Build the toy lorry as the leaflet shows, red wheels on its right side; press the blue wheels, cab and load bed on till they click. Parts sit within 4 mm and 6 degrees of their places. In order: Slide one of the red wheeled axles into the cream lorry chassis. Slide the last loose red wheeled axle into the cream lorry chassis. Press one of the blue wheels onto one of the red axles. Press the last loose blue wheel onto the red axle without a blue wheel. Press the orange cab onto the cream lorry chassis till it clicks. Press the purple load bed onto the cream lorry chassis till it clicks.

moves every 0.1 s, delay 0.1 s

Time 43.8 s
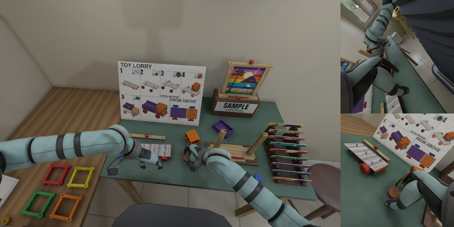C550 R519669325465593494484500599030t513510604i513569605m505537562e586621248 L483647306500600500400500501030t512490605i513432606m506464562e392588287 E506549

Rt500506500i500495500
Ri500495500
Rt500505500i500495500
Rt500504500i500496500
Rt500504500i500495500
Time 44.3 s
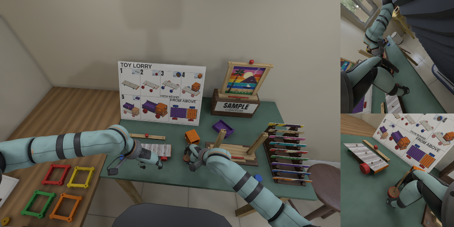C550 R519669325465593494484500599021t513516604i513563605m505537562e586621248 L483647306500600500400500501030t512490605i513432606m506464562e392588287 E506549

Rt500504500i500496500
Rt500504500i500496500
Rt499500500i500499500
Rt500505499i501495499m500500499
Rt500510498i501490498m500500497
Rt501513497i501487497
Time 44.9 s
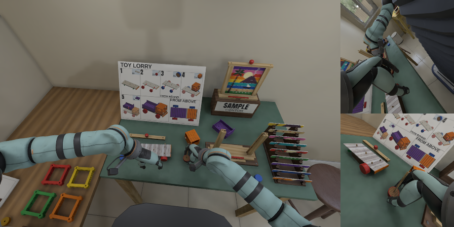C550 R519669325465593494484500599016t513519605i513559605m505537562e586621248 L483647306500600500400500501030t512490605i513432606m506464562e392588287 E506549

Rm500500497
R500498499t501514497i502487497m500500497
R500494499
R500488499m500500497
R500477500498501500500
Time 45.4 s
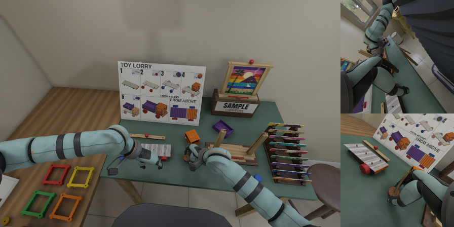C550 R519668325465593494484500599014t513521604i513558605m505537557e586621248 L483647306500600500400500501030t512490605i513432606m506464562e392588287 E506549

R500467500495502500500 L501498500
R500459501492504499500i501486496m500500498 L504495504504500500500
R499455501489505498500 L507491510510501499500
R499453501487505498500e494491529 L512487516517502499500
R499452502486506498500m500501499e493488534 L516484521524503499500
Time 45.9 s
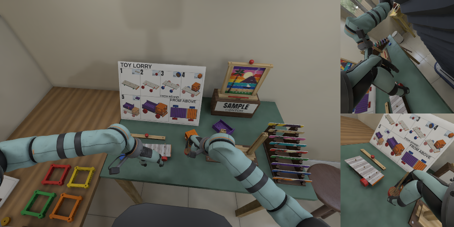C550 R518650325465593486490511599014t513521605i513558605m505537554e585620254 L484645309501600507400500502030t512490605i513432606m506464562e393588287 E506549

R498455504485506498500 L517483522527503498500
R495460507485506498500 L517483521529503498500
R488472514484507498500 L516483522529502498500
R481484521482508497500 L516483522527502498500
R476492526481508497500t501509498i501491498m500500499 L513486519521502499500
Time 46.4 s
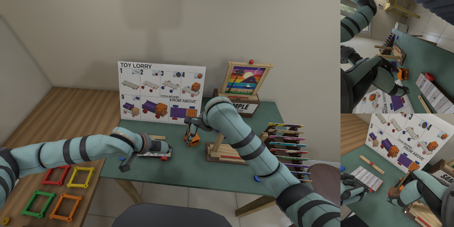C550 R516629329465587465502538592014t513521605i513557605m505538553e578611274 L493636323505585553400501508030t512490605i513432606m506464562e398596286 E506549

R474497528481508497500t501511497i501490497e474463543 L509491513513501499500
R475501527482508497500t501512497i502488497e476458541 L505494506507501499500
R479505526483509498500t501514496i502487496e469462531 L502497501
R485514519485508498500
R491524510487507498500t501513497
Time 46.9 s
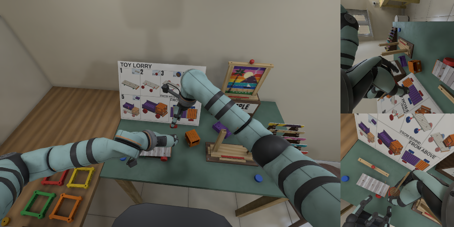C550 R502628343462571440518569570014t513521604i513558605m505538552e562591295 L498632329507571570401500510030t512490605i513432606m506464562e401599284 E506549

R496527501490506499500i502487497
R498524495493504499500
R500513489496503499500
R500501484
R500496485t501509498i502491498
